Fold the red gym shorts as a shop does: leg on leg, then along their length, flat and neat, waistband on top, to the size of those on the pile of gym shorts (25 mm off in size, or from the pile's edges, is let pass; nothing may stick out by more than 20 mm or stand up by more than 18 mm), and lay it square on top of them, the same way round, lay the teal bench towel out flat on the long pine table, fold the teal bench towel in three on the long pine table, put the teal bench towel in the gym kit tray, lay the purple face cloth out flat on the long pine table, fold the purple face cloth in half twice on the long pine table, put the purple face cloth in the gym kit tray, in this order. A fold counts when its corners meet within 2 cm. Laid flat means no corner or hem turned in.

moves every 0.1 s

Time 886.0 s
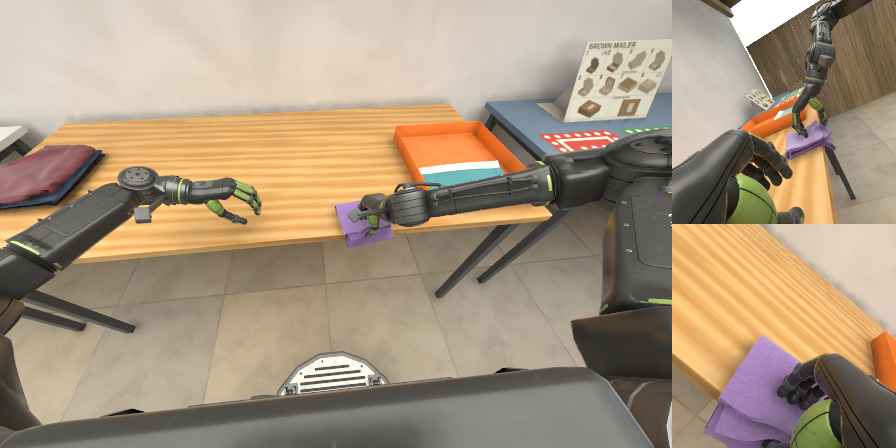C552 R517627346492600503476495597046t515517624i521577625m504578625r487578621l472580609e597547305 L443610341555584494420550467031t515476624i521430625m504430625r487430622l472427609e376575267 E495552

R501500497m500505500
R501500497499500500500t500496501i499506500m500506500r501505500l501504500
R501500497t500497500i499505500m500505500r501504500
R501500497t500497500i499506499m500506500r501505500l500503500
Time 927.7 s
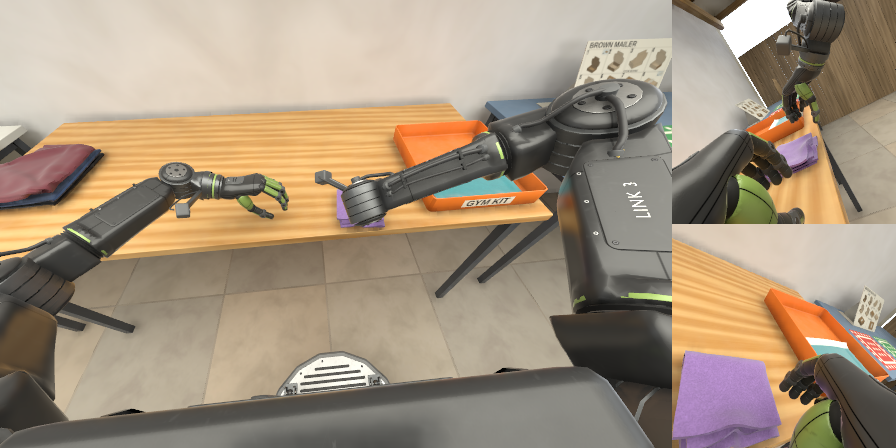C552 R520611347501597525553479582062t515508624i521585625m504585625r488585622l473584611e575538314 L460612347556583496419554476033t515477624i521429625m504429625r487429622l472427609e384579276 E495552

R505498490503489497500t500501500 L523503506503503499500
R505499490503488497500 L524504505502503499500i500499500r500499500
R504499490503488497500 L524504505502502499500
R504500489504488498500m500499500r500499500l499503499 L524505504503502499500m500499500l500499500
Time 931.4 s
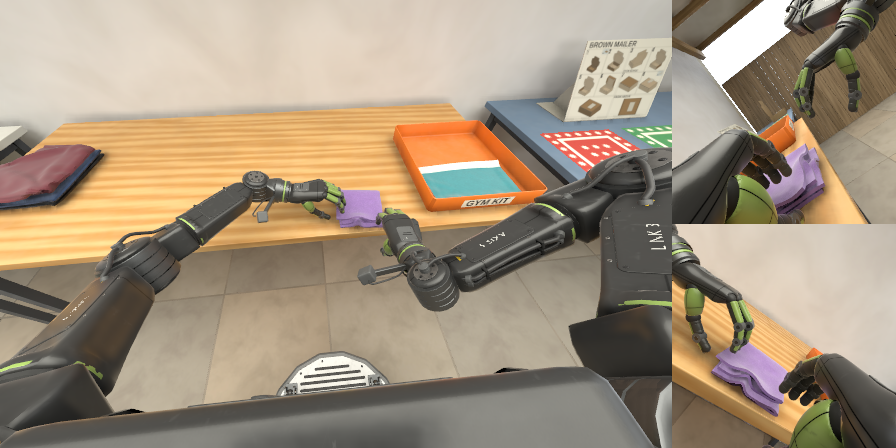C552 R525617330489588546494453588058t515511624i521583625m504583625r488584622l473582611e598553303 L497624355561579498421561494036t515478624i521428625m504427625r487427622l472425609e412589293 E495552

L503501498
L503500499500500501500
L504500499
L505500499
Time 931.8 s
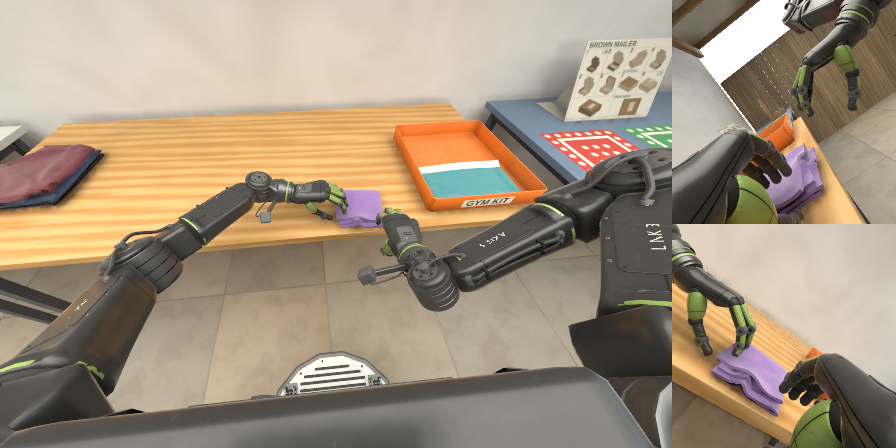C552 R525617330489588546494453588058t515511624i521583625m504583625r488584622l473582611e598553303 L498625355561579498421561494036t515478624i521428625m504427625r487427622l472425609e413589293 E495552

L505501498
L505500499500500501500
L505499499
L506498500
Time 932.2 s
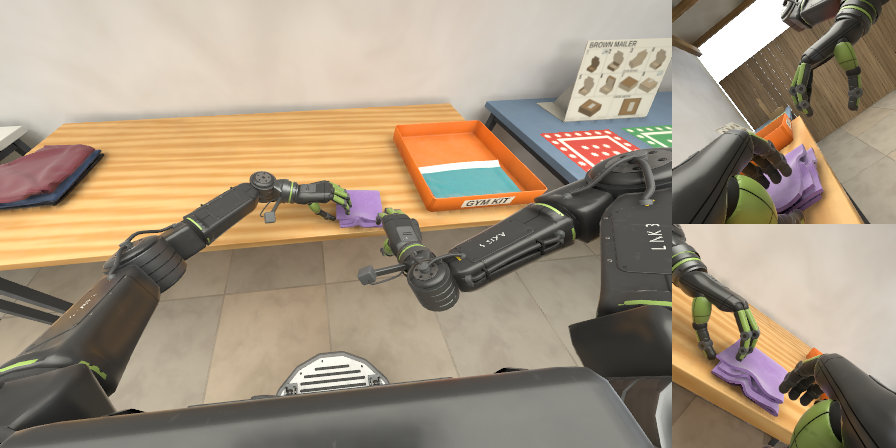C552 R525617330489588546494453588058t515511624i521583625m504583625r488584622l473582611e598553303 L501625355560580498420560494036t515478624i521428625m504427625r487427622l472425609e415590294 E495552

L507499499500500501500
L507499500
L506499499
L504499499
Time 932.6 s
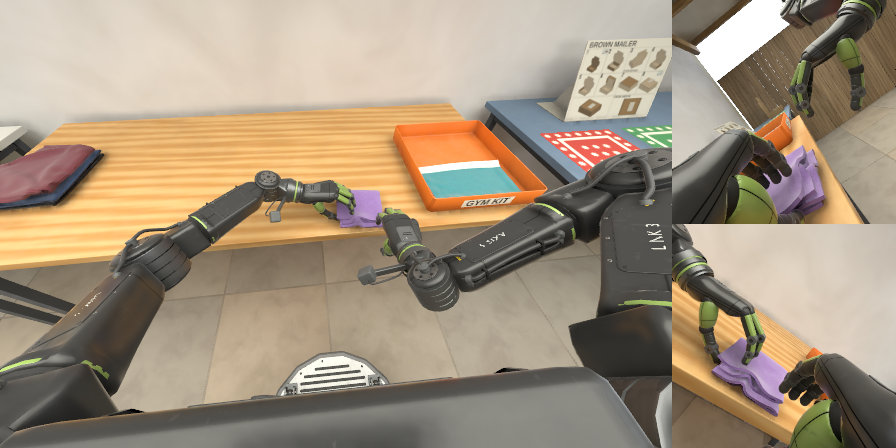C552 R525617330489588546494453588058t515511624i521583625m504583625r488584622l473582611e598553303 L504625355559580498420559494036t515478624i521428625m504427625r487427622l472425609e417589295 E495552

L502498499
L501498499
L501497499
L501496499
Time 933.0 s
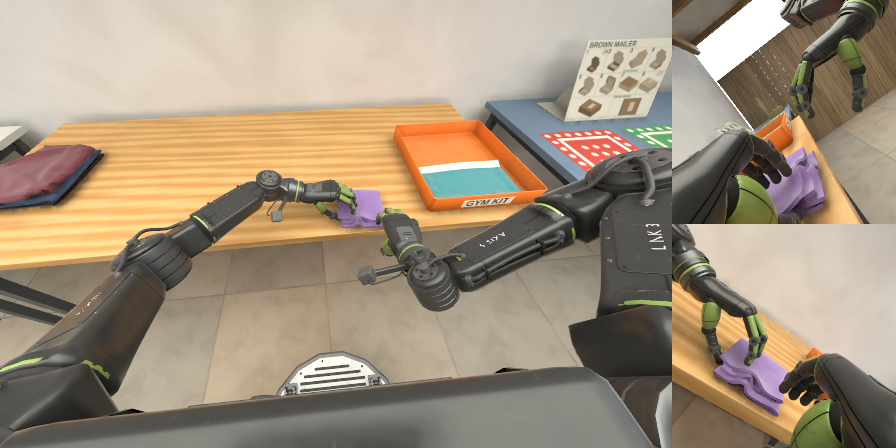C552 R525617330489588546494453588058t515511624i521583625m504583625r488584622l473582611e598553303 L504624355559580497420559494036t515478624i521428625m504427625r487427622l472425609e417589295 E495552

L500495499
L499495499
L499495499
L500495499
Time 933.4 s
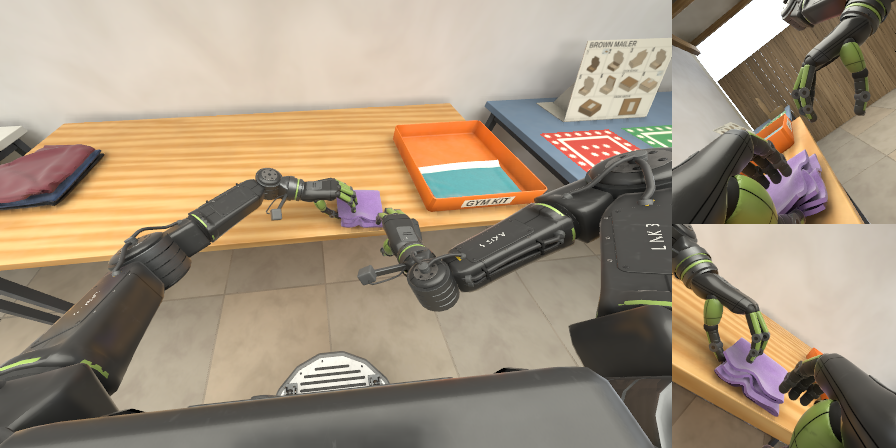C552 R525617330489588546494453588058t515511624i521583625m504583625r488584622l473582611e598553303 L504623355559580498420559494036t515478624i521428625m504427625r487427622l472425609e417589295 E495552

L500495499
hold
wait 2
L498499499
Lt500499500i500499500r500503500l500503500
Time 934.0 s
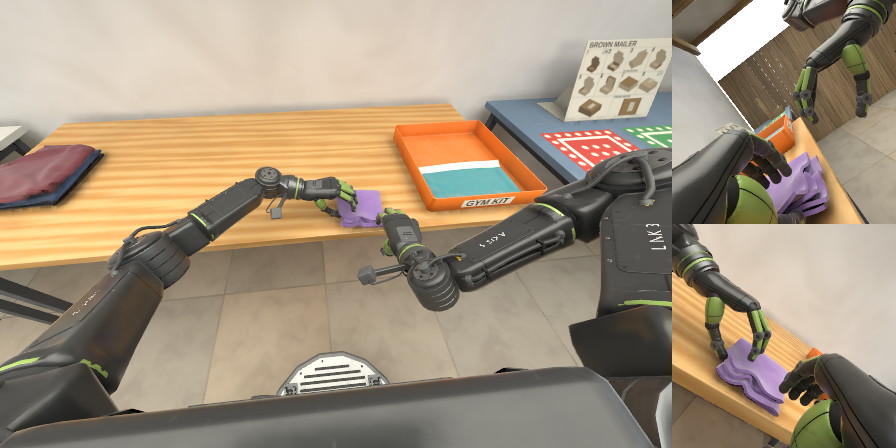C552 R525617330489588546494453588058t515511624i521583625m504583625r488584622l473582611e598553303 L504622355559581498420559494036t515478624i521428625m504427625r487427622l472425609e416588295 E495552

L497499499t501495499i500502500m500501500r500505500l500505500
L497499498t500499500r500501500l500501500
L496499498t500497500i500501500r500503500l500503500
L497499499t500500501i500502500m500503500r501500500l501500500
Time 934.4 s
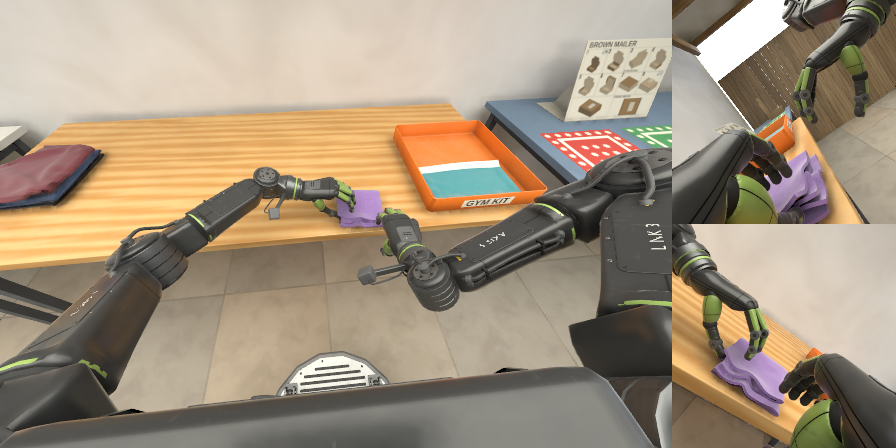C552 R525617330489588546494453588058t515511624i521583625m504583625r488584622l473582611e598553303 L503622355559580498420559494033t515476624i521429625m504428625r487430622l472428609e416588295 E495552

L497499499t500495499m500501500r500504500l500503500
L497499499t500498500i500503500m500504500r500501500l500501500
L497500499t500496499i500501500m500501500r500503500l500503500
L498500499t501492498i500503499m500502499r500502500
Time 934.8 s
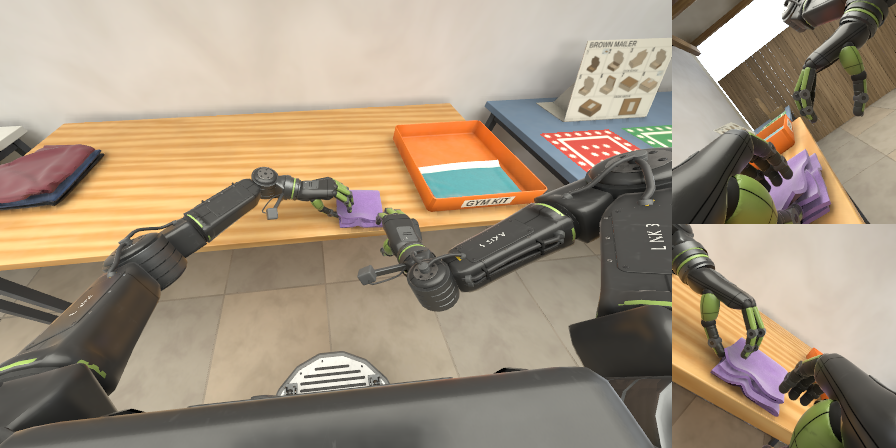C552 R525617330489588546494453588058t515511624i521583625m504583625r488584622l473582611e598553303 L502622355559580497420559494027t515473624i521431625m504431625r488433622l472430609e415589295 E495552

L498500499t500499500i500501500m500501500r500503500l500504500
L498500499t500494499i500504500m500502500
Lt500503501i500499501m500499501l500501500
Lt500494499i500503500m500502500r500501500l500501500
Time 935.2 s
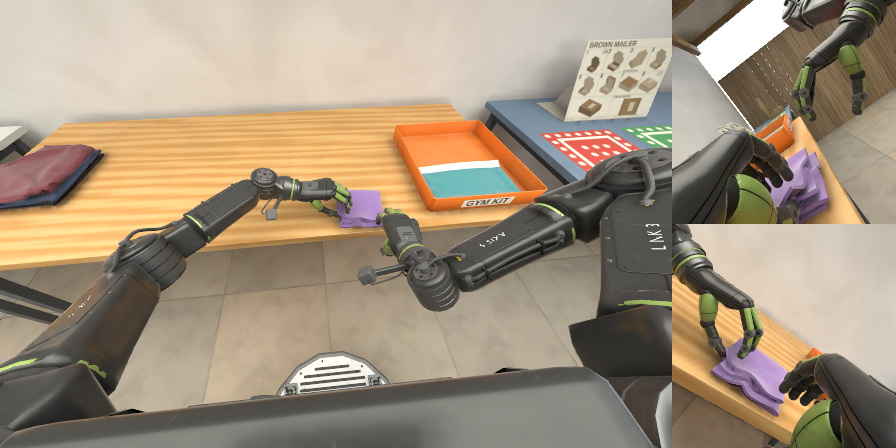C552 R525617330489588546494453588058t515511624i521583625m504583625r488584622l473582611e598553303 L502623355559580497420559494019t515467623i521434625m504433625r488436622l472434609e415589295 E495552

Lt500501501i500501500m500501500r500502500l500502500
Lt500495499i500504499m500503499r500502500
Lt499506501i500499500m500501500r500498500l500497500
hold
Li500498501r500497500
Lt500502501
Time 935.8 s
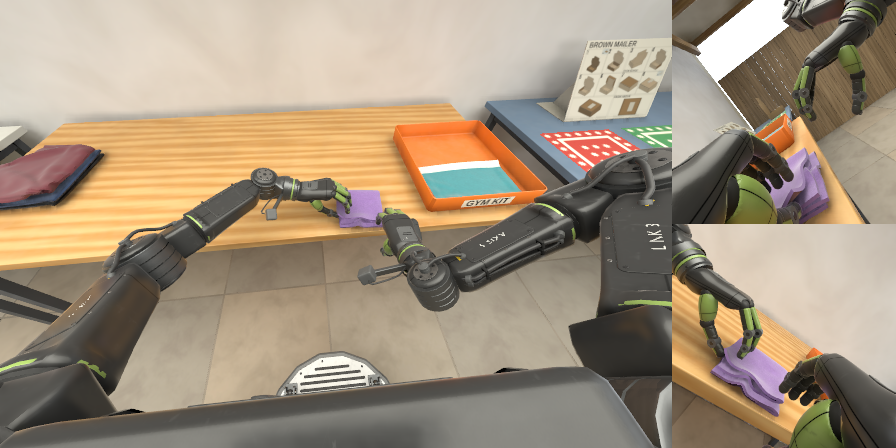C552 R525617330489588546494453588058t515511624i521583625m504583625r488584622l473582611e598553303 L502623355559580497420559494023t515472624i521434625m504434625r488434622l472432609e415589295 E495552

hold
hold
Lt501498500i500501500r500505500l500505500
Lt501494499i500504499m500501500r500506500l500506500
L499500499t500497500i500503500m500503500r500502500l500503500
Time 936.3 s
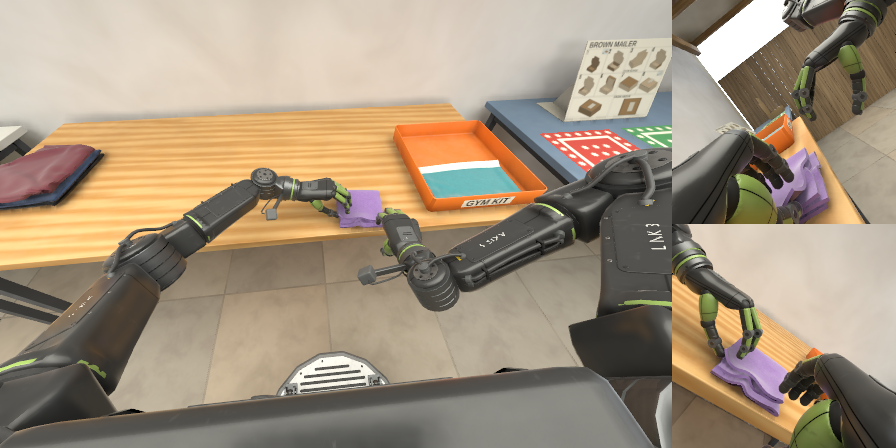C552 R525617330489588546494453588058t515511624i521583625m504583625r488584622l473582611e598553303 L502623355559580498420559494019t515469624i521436625m504435625r488439622l472436609e415589295 E495552

L498500499t500494499i500503500m500501500r500502500l501503500
L498500498t500499500i500502500m500504500r500500499l501500500
Lt500495499i500503499m500501500r500504500l500503500
L499500499t500499500i500503500m500505500r500502500l500501500
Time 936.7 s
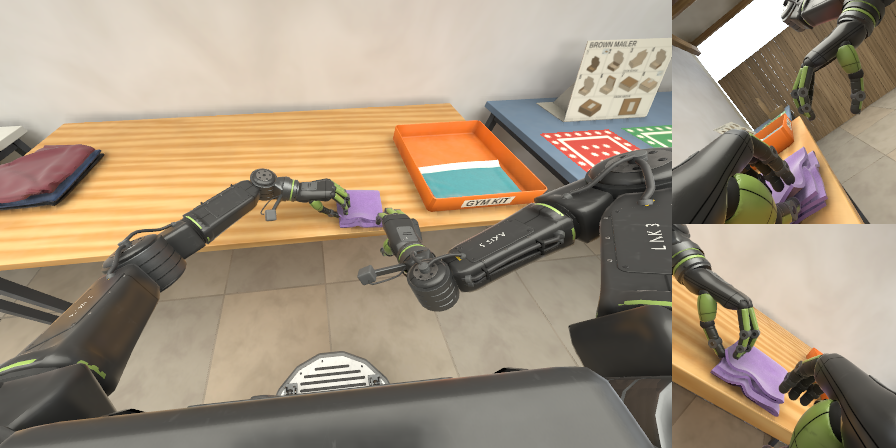C552 R525617330489588546494453588058t515511624i521583625m504583625r488584622l473582611e598553303 L501623355559580498420559494012t515465624i521439625m504438625r487440622l472438609e415589294 E495552

Lt500497500i500502500m500500499r500503500l500503500
L499500499t501493498i500504499m500502499r500503500l500503500
L498500499t500499500i500501500m500501500r500504500l500504500
L498500499t500495498i500503499m500503500
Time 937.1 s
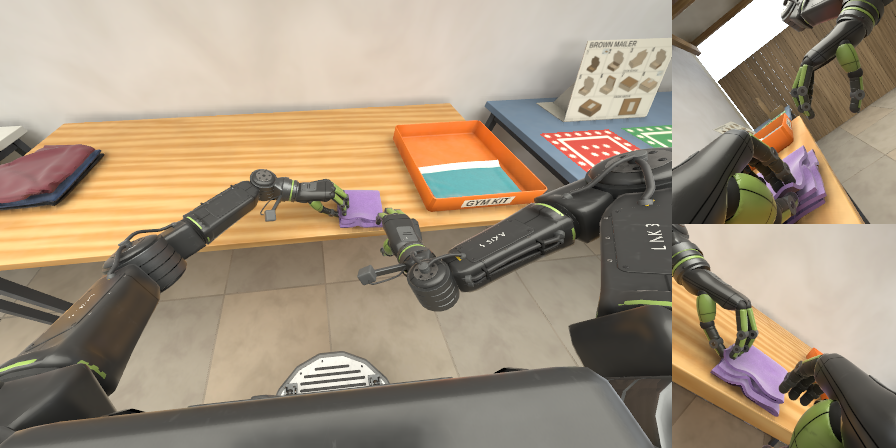C552 R525617330489588546494453588058t515511624i521583625m504583625r488584622l473582611e598553303 L501624355559580498420559494006t516461623i521442625m504440625r487444622l472442609e415589294 E495552

L498500499t499502502i500502501m500503501r500501500l500501500
Lt499502501i500501500m500501500
Lt500497499i500502499r500501500l500501500
Lt501486495i500507497m500504498r500503500l500503500
Lt502484494i500508497
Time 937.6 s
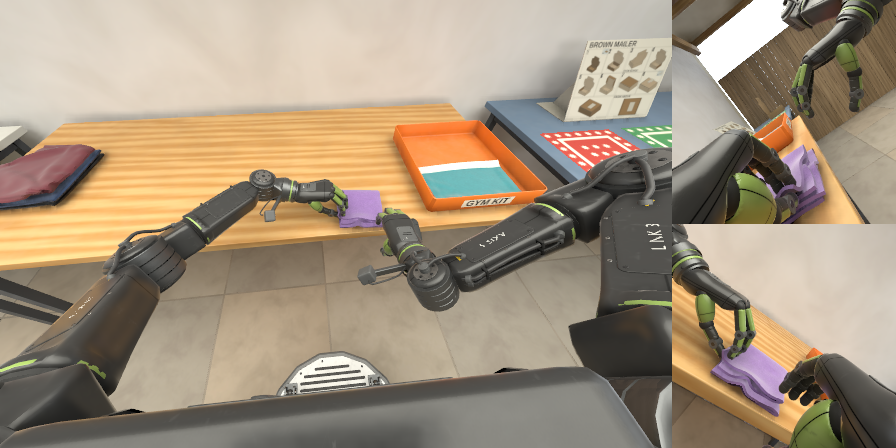C552 R525617330489588546494453588058t515511624i521583625m504583625r488584622l473582611e598553303 L500624355559580497420559494002t515460623i521444624m504442624r487445622l472443609e415589294 E495552

Lt502485495i499508498m500505499
L500499499t502485494i499509497
hold
Lt502484494i500510497r500501500l500501500
Lm500502499
hold
Lt501483493i499511496m500503499r500501500l500501500
Ll500501500
Lr500501500
Lm500503499
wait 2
L500498498l500501500
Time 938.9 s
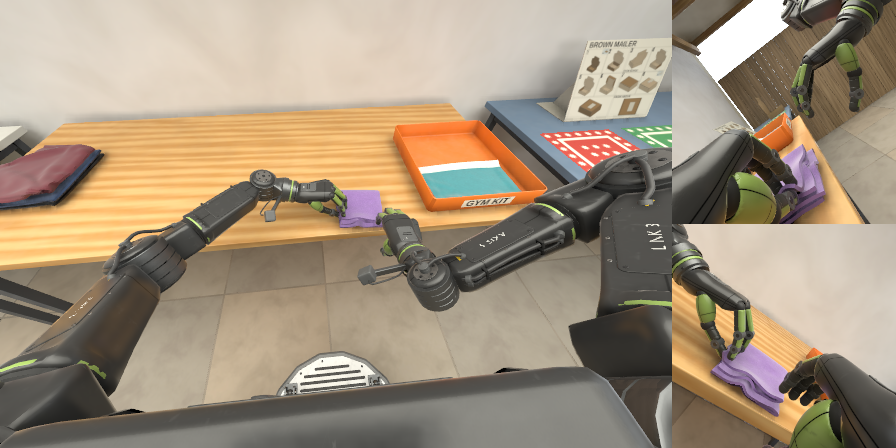C552 R525617330489588546494453588058t515511624i521583625m504583625r488584622l473582611e598553303 L501624355559580497420559494000t516458623i522444625m504446624r487449622l472447609e415589294 E495552

L500497497e498495503
L500497497500500501500e497495502
L500497497
L501497496
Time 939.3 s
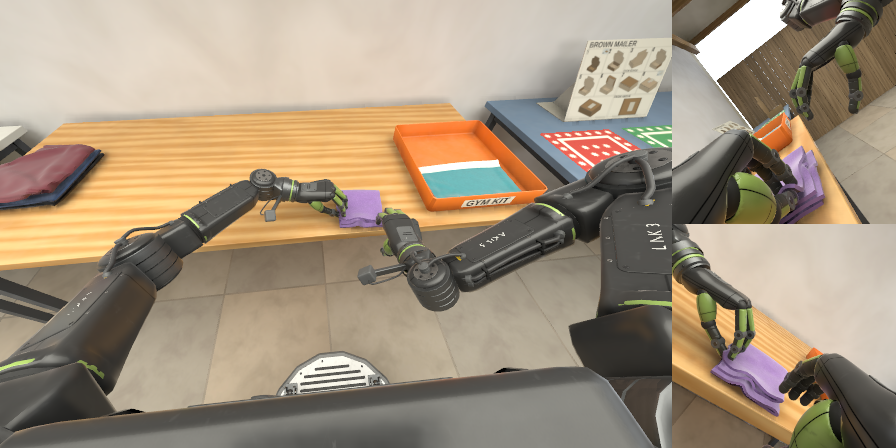C552 R525617330489588546494453588058t515511624i521583625m504583625r488584622l473582611e598553303 L501623354559581497419558494000t516458623i522444625m504446624r487449622l472448609e413588294 E495552

L501497496
L501498496
L500498496
L501498496
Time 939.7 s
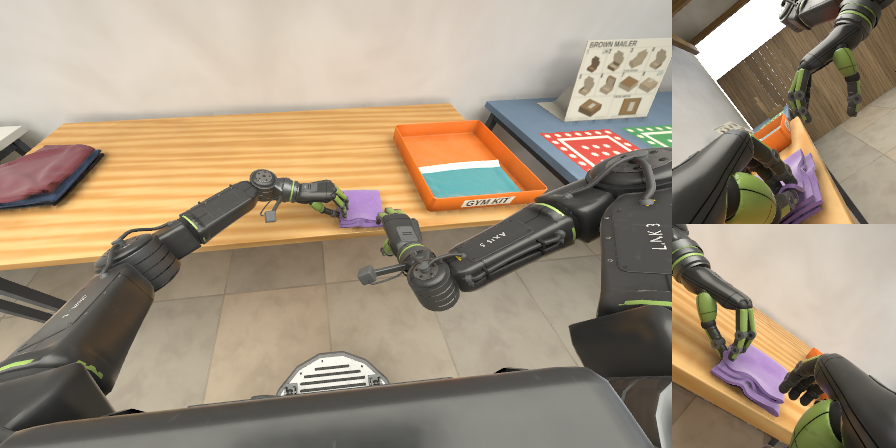C552 R525617330489588546494453588058t515511624i521583625m504583625r488584622l473582611e598553303 L501623353559581497419558494000t516458623i522444625m504446624r487449622l472448609e412588294 E495552

L501499496
L501500496
L500500496
L501500496
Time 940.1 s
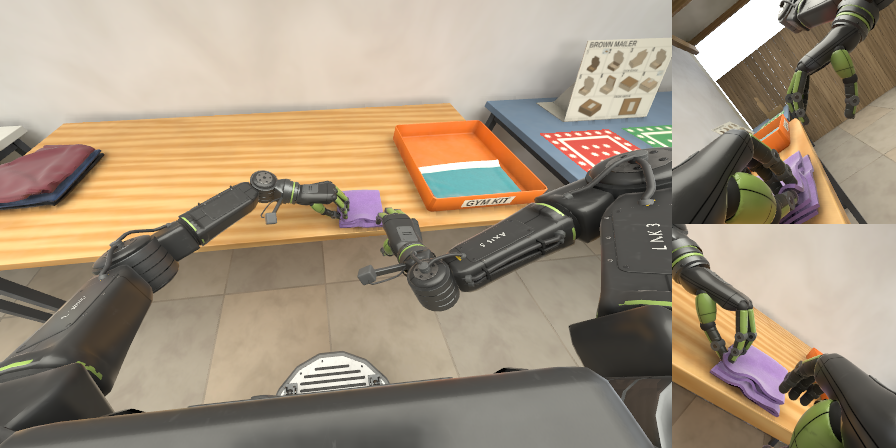C552 R525617330489588546494453588058t515511624i521583625m504583625r488584622l473582611e598553303 L502623351559581497419558494000t516458623i522444625m504446624r487449622l472448609e412589293 E495552

L501500496
L501500496
L501500497
L501500497
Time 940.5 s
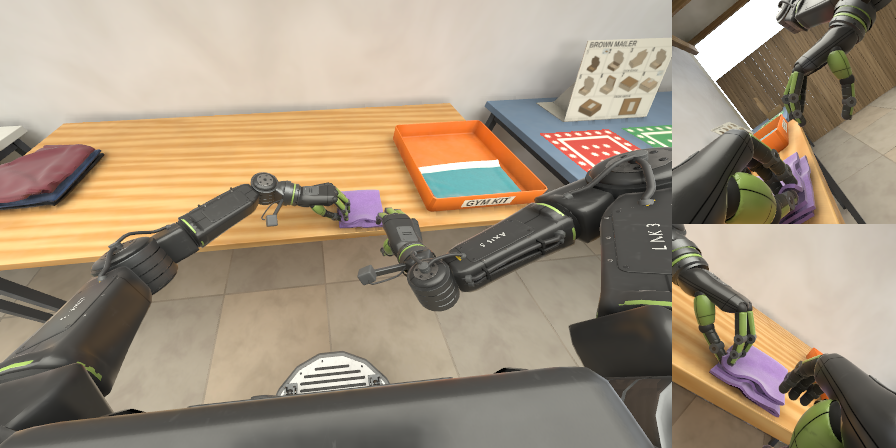C552 R525617330489588546494453588058t515511624i521583625m504583625r488584622l473582611e598553303 L502623350559581497419558494000t516458623i522444625m504446624r487449622l472448609e411589293 E495552

hold
L500500498
hold
hold
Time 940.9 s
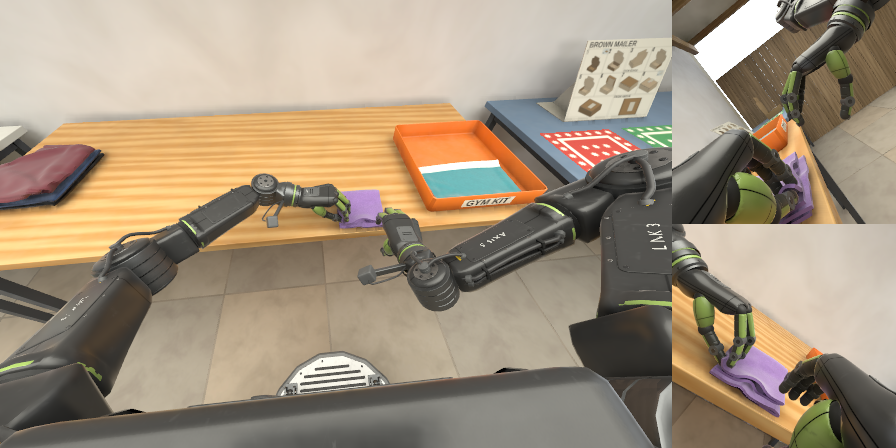C552 R525617330489588546494453588058t515511624i521583625m504583625r488584622l473582611e598553303 L503624350559581497419558494000t516458623i522444625m504446624r487449622l472448609e411589293 E495552

hold
L500498499t501485494i498510497l500499500
Lt500494498i499505498m501500500r500497500l500496500
L501498499t499502501i499500500m500498501r500494500l500494500
L501498499t500507501i500497500m500495501r500492500l501494500
L501498499t500508501i500497500m500495501l500494500
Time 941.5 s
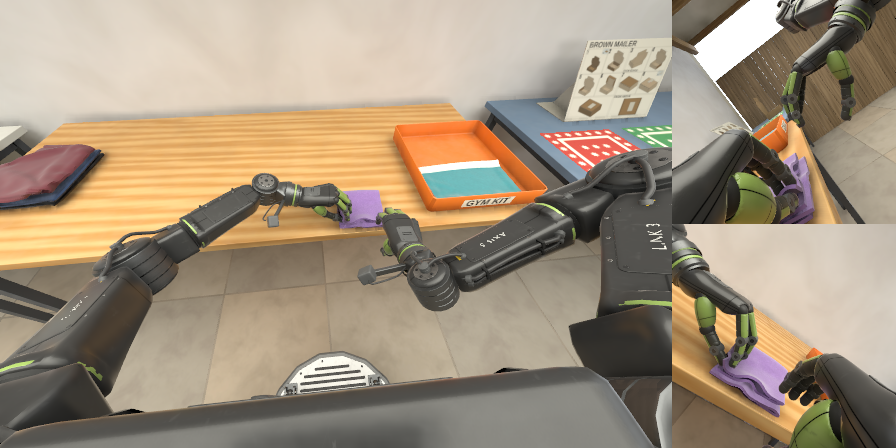C552 R525617330489588546494453588058t515511624i521583625m504583625r488584622l473582611e598553303 L503623350559581497419558494005t515462624i521443626m504443625r487443622l473442609e412589293 E495552

L501498499t500509500i500495500m500494500r500494500l500494500
Lt500505500l500495500
L500498499t500504500i500495500m500496500r500495500l500494500
L500497499i500497500
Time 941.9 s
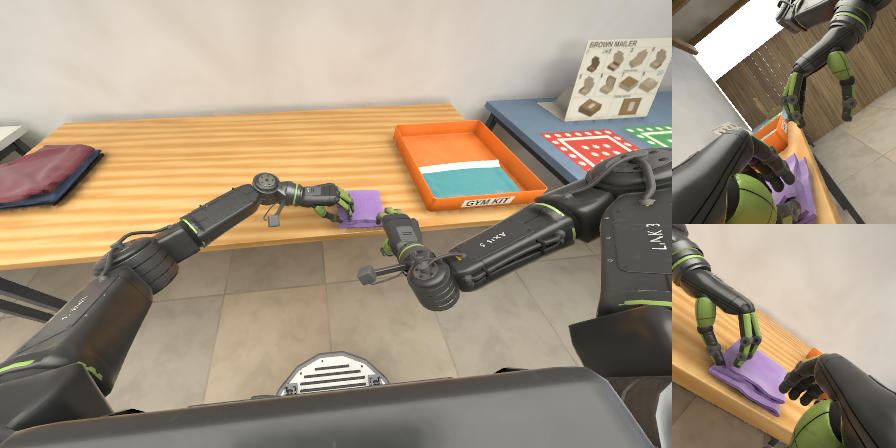C552 R525617330489588546494453588058t515511624i521583625m504583625r488584622l473582611e598553303 L504623350559581497419558494016t515469624i521437626m504437625r487437622l472435609e412589293 E495552

Lt500505500i500496500m500496500r500495500l500495500
L499498499t500504500i500497500
L499498499t500505500i500496500m500496500r500496500l500496500
L499497499m500497500
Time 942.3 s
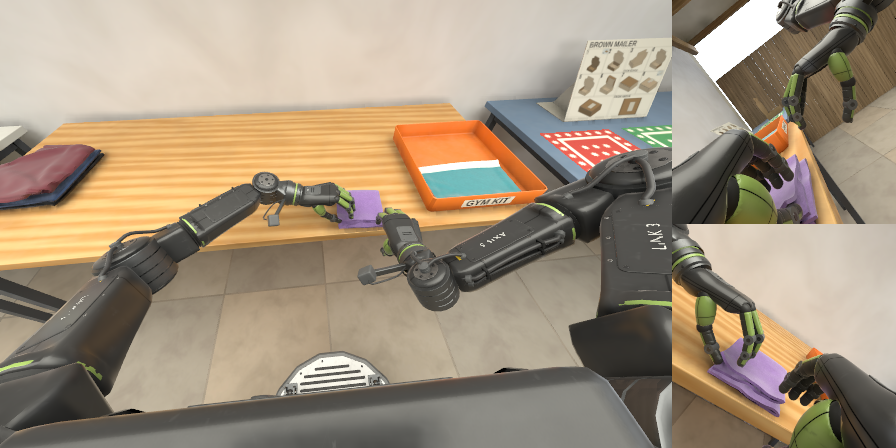C552 R525617330489588546494453588058t515511624i521583625m504583625r488584622l473582611e598553303 L504622350559581497419558494025t515473624i521433626m504433625r487432622l472430609e412589293 E495552

Lt500503500i500497500m500497500r500497500l500497500
L495498499
L491499499t500502500m500498500
L488499498i500499500r500499500l500499500
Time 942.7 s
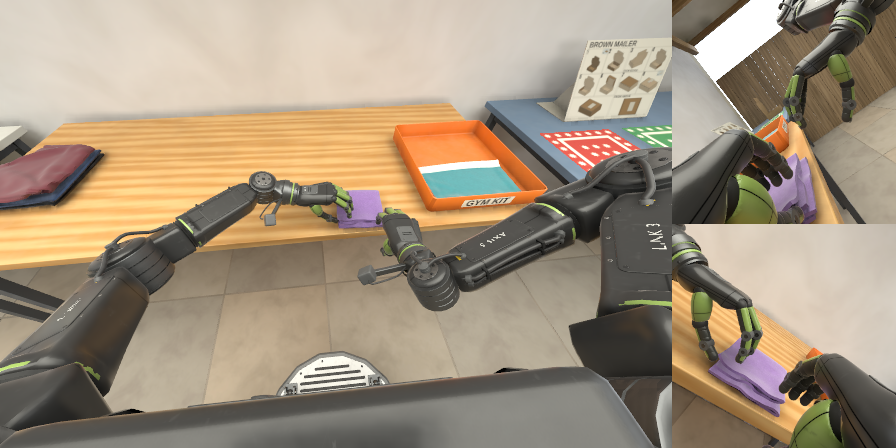C552 R525617330489588546494453588058t515511624i521583625m504583625r488584622l473582611e598553303 L501622350559581497419558494030t515476624i521431626m504431625r487430622l472428609e410589292 E495552

L487498498
L485497498500499500500
L485496497499499500500
L482496495498498500500e485494494
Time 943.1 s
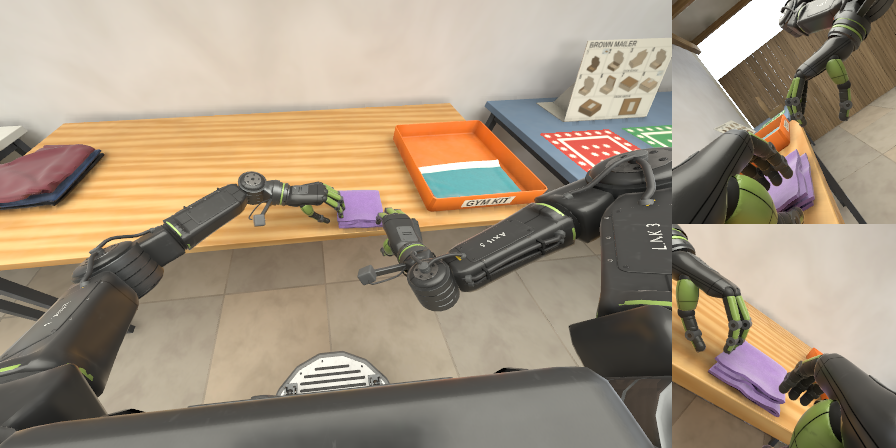C552 R525617330489588546494453588058t515511624i521583625m504583625r488584622l473582611e598553303 L495621349559581497419558492031t515476624i521430626m504430625r487430622l472428609e406589290 E495552

L480495494498498501500
L477493493498498501500
L477492492498498500500
L476492492498497500500
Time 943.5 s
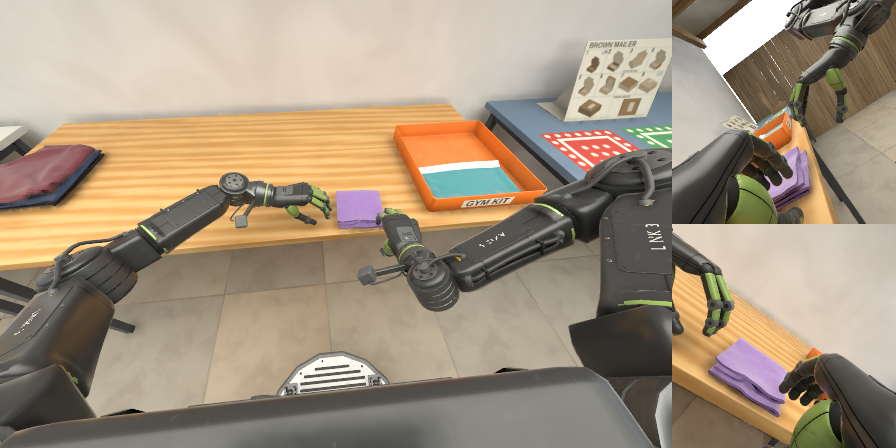C552 R525617330489588546494453588058t515511624i521583625m504583625r488584622l473582611e598553303 L485619346558581497419557488031t515476624i521430626m504430625r487430622l472428609e398586286 E495552

L475491492498498501500
L475491491498498501500
L477492491
L478493492499499500500e484492489
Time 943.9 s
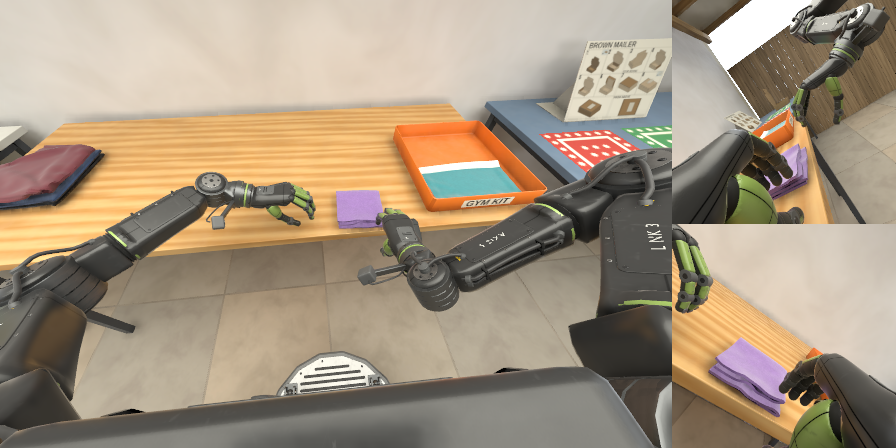C552 R525617330489588546494453588058t515511624i521583625m504583625r488584622l473582611e598553304 L475616343557582497419556484031t515476624i521430626m504430625r487430622l472428609e390584280 E495552

L481493493499499500500
L488495495
hold
hold
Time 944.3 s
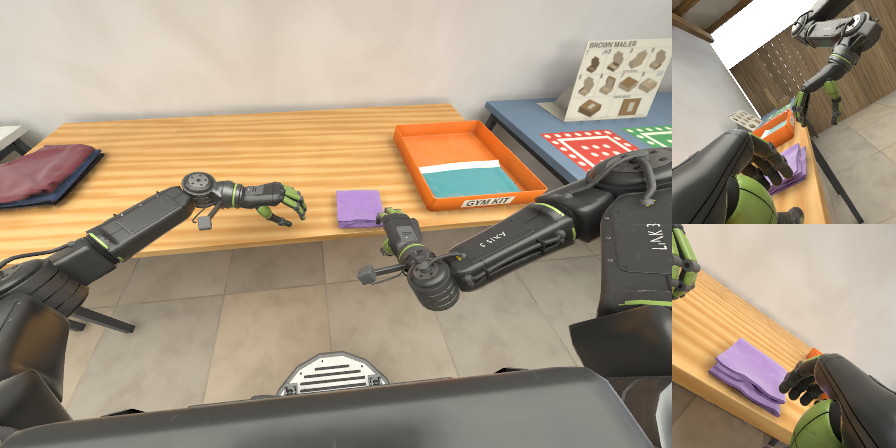C552 R525617330489588546494453588058t515511624i521583625m504583625r488584622l473582611e599553304 L471614342557582497419556483031t515476624i521430626m504430625r487430622l472428609e386582278 E495552

hold
hold
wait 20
R497499502t500499500i500501500m500501500r500501500l499505498 L499498499
R494500506501501500500t500497500i500503500m500502500r500503500l500505499e496509502 L497498498499499501500
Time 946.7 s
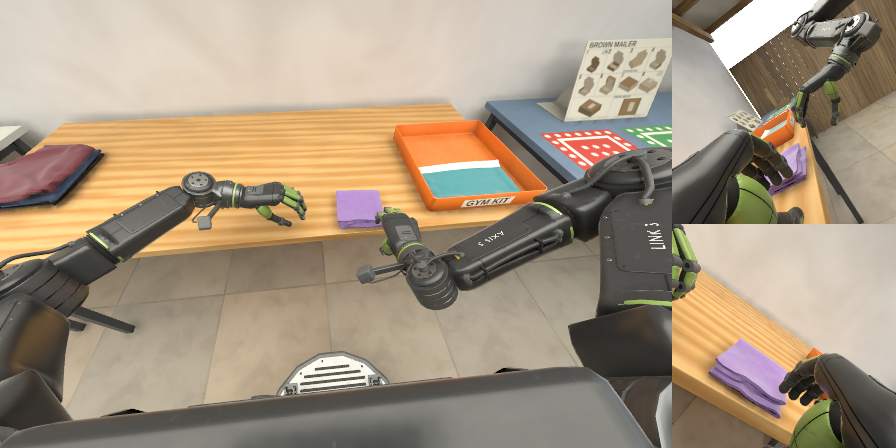C552 R524617331489588546494453588058t515510624i521583625m504584625r488584622l473583611e598553304 L471614342557582496419556483031t515476624i521430626m504430625r487430622l472428609e386582278 E495552

R491501509502501500500e496515502 L496498497
R491502510t500496500i500504500m500504500r500504500l500506498e497515501 L496498497499499500500
R491502511502501500500l499505499 L495499497499499500500
R491503511502501500500t500496500i500504500m500504500r500504500l499505498 L495498497
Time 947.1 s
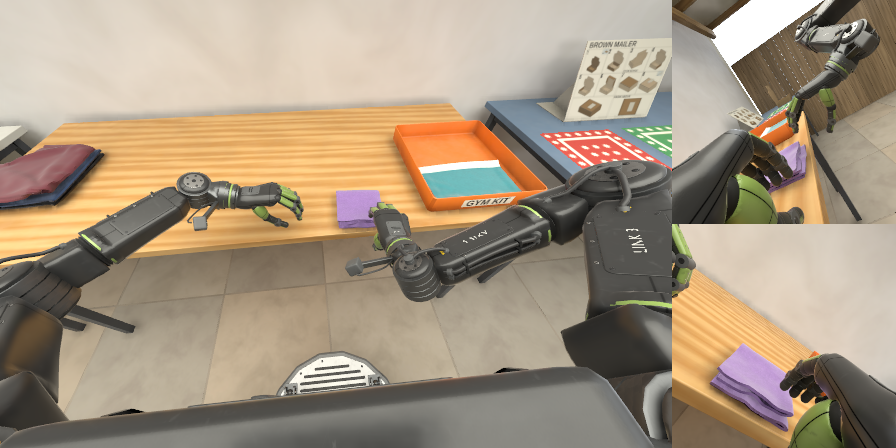C552 R520618336490587549495451587066t515507624i521587625m504588625r488588622l473588609e596558305 L468614341557582496419555481031t515476624i521430626m504430625r487430622l472428609e385581276 E495552

R490504511502501500500 L495498496500499500500
R490505511502501500500t500496500i500503500m500504500r500503500l500504499 L494498496499498501500
R491506511503501500500i500502500 L494498496499498501500
R492507511503501500500t500497500i500503500m500503500r500503500l500503499 L494498496499499500500
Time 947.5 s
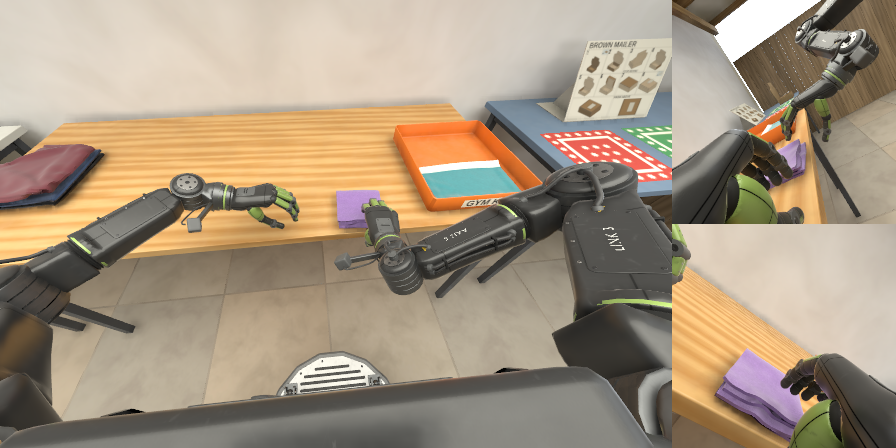C552 R516621341491585552497448585074t515503624i521591625m504591625r488591622l472593608e591561308 L466614339556583497419554478031t515476624i521430626m504430625r487430622l472428609e383580274 E495552

R493510511503500500500r500502500 L495498496499499500500
R493512510504500501500t500497500i500503500m500502500r500503500l500502499e488508505 L495498497
R495513508504500500500 L495498497499499501500
R497513505504500500500i500501500r500501500 L495499496499498501500
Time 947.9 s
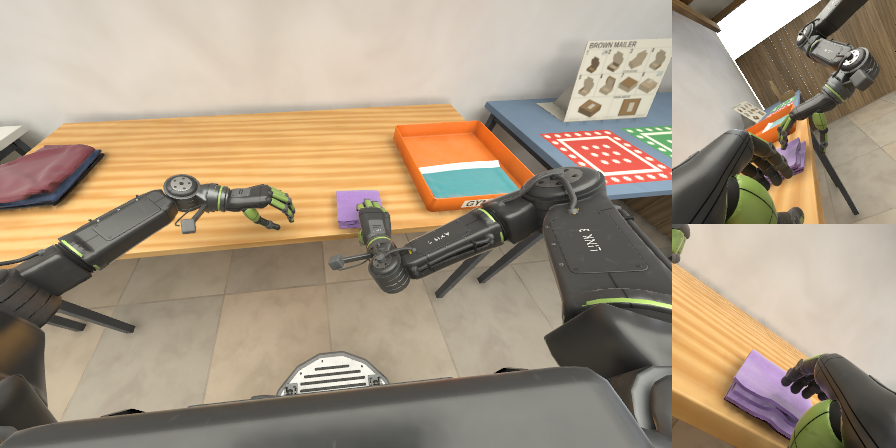C552 R513627346491582556497444582079t515500624i521594625m504593625r487594622l472595607e586565310 L464614338556583496419553476031t515476624i521430626m504430625r487430622l472428609e381579272 E495552

R499513502 L495499496
R500512500502500500500l500499500 L496498497500499500500
R501511499 L497498498499499500500
R501510499501500500500l500501500 L497499498
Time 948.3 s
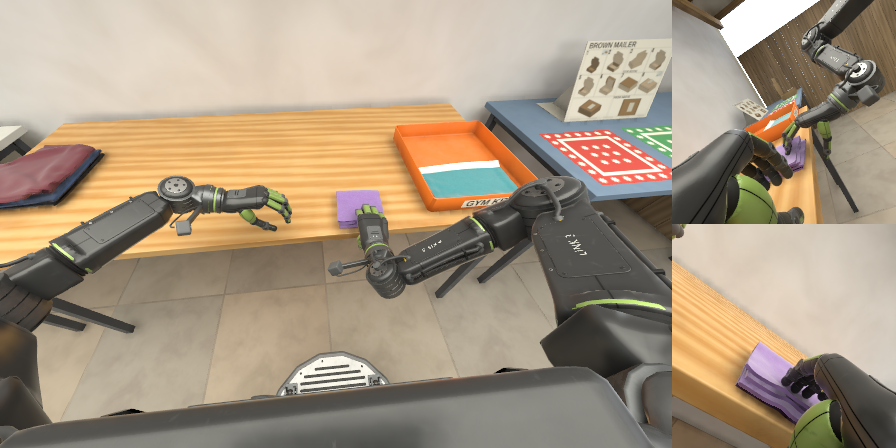C552 R513632346491581558497442581080t515499624i521594625m504594625r487594622l472594607e584570310 L462613337556583496419553474031t515476624i521430626m504430625r487430622l472428609e380579270 E495552

R501506499l500501500 L498499498
hold
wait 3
Ri500499500m499499500
L502499499
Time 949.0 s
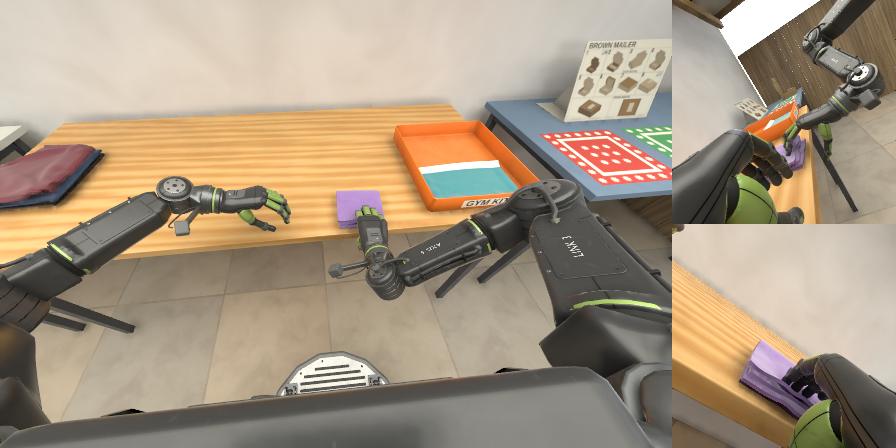C552 R513633346491581559497441581080t515499624i521594625m504594625r487595622l472595607e584571310 L461613337556583496419553474031t515476624i521430626m504430625r487430622l472428609e379579270 E495552

hold
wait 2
R501500498i500498501
R501500496500500500500
R501500495
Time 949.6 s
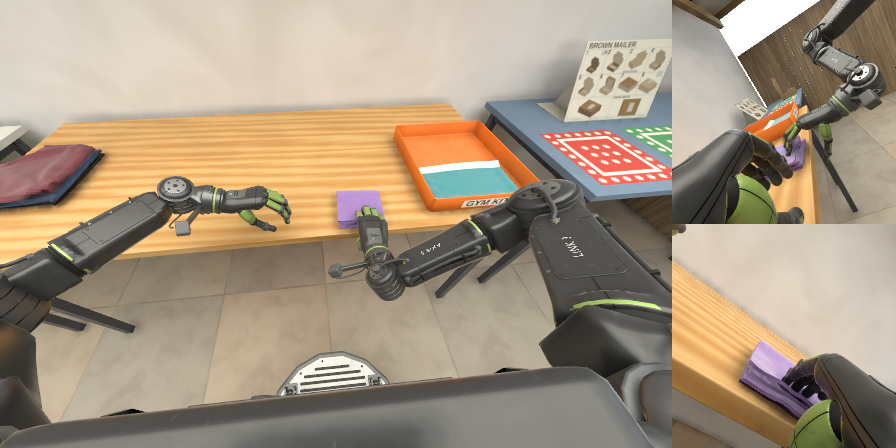C552 R513633346491580559497441580080t515499624i521594626m504595625r487595622l472595607e584571309 L462613337556583496419553474031t515476624i521430626m504430625r487430622l472428609e380579270 E495552

R501500494m500498500
R500501492500500500500e503509496
R500501492i500498500m500498501r500499499e505512494
R501501492e505509495
